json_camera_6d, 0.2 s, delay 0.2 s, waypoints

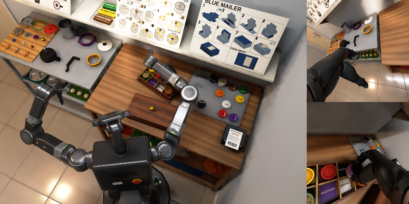R 91 -171 1650, 3 49 87, 98 -19 7, 43, tips 15 17 124, 24 74 125, 6 75 126, -10 43 56, -22 42 51. L -529 -45 1470, 3 49 87, 11 86 -49, 96, tips 15 12 123, 21 -106 124, 4 -106 125, -13 -107 122, -28 -104 102. Base. Camera 1471, -3 -49 -87
{"right": {"position": [0.091, -0.171, 1.650], "rotation": [-0.193, -0.851, 0.489, 0.981, -0.185, 0.065], "gripper": 0.043, "thumb": [0.015, 0.017, 0.124], "index": [0.024, 0.074, 0.125], "middle": [0.006, 0.075, 0.126], "ring": [-0.010, 0.043, 0.056], "little": [-0.022, 0.042, 0.051]}, "left": {"position": [-0.529, -0.045, 1.470], "rotation": [0.994, -0.109, 0.029, 0.109, 0.864, -0.492], "gripper": 0.096, "thumb": [0.015, 0.012, 0.123], "index": [0.021, -0.106, 0.124], "middle": [0.004, -0.106, 0.125], "ring": [-0.013, -0.107, 0.122], "little": [-0.028, -0.104, 0.102]}, "base": [0.000, 0.000, 0.000]}

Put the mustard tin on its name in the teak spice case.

{"right": {"position": [0.028, -0.173, 1.655], "rotation": [-0.124, -0.861, 0.493, 0.992, -0.120, 0.040], "gripper": 0.028, "thumb": [0.016, 0.032, 0.122], "index": [0.023, 0.067, 0.124], "middle": [0.006, 0.068, 0.124], "ring": [-0.011, 0.043, 0.055], "little": [-0.022, 0.042, 0.051]}, "left": {"position": [-0.529, -0.046, 1.469], "rotation": [0.994, -0.109, 0.029, 0.109, 0.864, -0.491], "gripper": 0.096, "thumb": [0.015, 0.012, 0.123], "index": [0.021, -0.106, 0.124], "middle": [0.004, -0.106, 0.125], "ring": [-0.013, -0.107, 0.122], "little": [-0.028, -0.104, 0.102]}, "base": [0.000, 0.000, 0.001]}
